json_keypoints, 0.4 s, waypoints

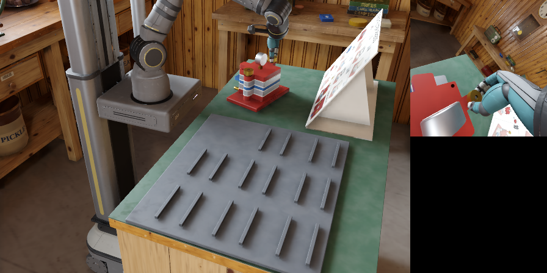R 439 177 122, 0 0 -100, -14 99 0, 17, tips 13 23 104, 17 54 105, 4 52 105. Base. Camera 728 -1112 657, -32 77 -55, 92 38 -1
{"arm": {"points": [439.2, 176.5, 242.5, 441.6, 158.3, 122.5, 436.6, 194.8, 122.5], "thumb": [12.6, 23.4, 103.8], "index": [16.6, 53.6, 104.9], "middle": [4.4, 52.3, 104.7]}, "base": [0.0, 0.0, 0.000]}

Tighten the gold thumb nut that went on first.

{"arm": {"points": [439.0, 176.1, 243.0, 443.4, 166.0, 123.0, 434.7, 186.1, 123.0], "thumb": [14.3, 38.0, 99.6], "index": [16.6, 41.7, 100.9], "middle": [4.5, 47.9, 103.0]}}
